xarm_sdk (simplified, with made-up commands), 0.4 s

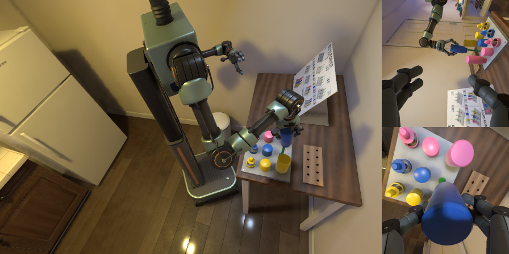R 409 -339 220, 11 -2 -99, 98 -13 12, 48, tips 0 -32 145, 12 33 146, -12 33 146. L 400 139 298, 1 -100 0, 0 0 -100, 73, tips 0 46 146, 12 -44 147, -12 -44 147. Base. Camera 34 -750 994, -3 64 -77, 94 -24 -23
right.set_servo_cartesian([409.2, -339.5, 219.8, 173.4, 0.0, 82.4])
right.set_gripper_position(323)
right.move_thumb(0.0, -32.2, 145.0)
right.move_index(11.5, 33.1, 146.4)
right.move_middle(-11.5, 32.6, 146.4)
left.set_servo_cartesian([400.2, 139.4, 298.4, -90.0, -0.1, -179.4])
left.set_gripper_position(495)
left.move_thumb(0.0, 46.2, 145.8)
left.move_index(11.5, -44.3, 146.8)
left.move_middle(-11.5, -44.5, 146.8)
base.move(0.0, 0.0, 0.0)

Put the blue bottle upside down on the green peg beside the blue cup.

right.set_servo_cartesian([410.3, -338.1, 209.2, 174.3, 0.4, 82.4])
right.set_gripper_position(223)
right.move_thumb(0.0, -15.4, 141.1)
right.move_index(11.5, 19.4, 143.5)
right.move_middle(-11.5, 18.7, 143.5)
left.set_servo_cartesian([400.8, 139.4, 298.2, -90.1, -0.2, -179.4])
left.set_gripper_position(500)
left.move_thumb(0.0, 46.4, 145.8)
left.move_index(11.5, -44.7, 146.8)
left.move_middle(-11.5, -45.3, 146.7)
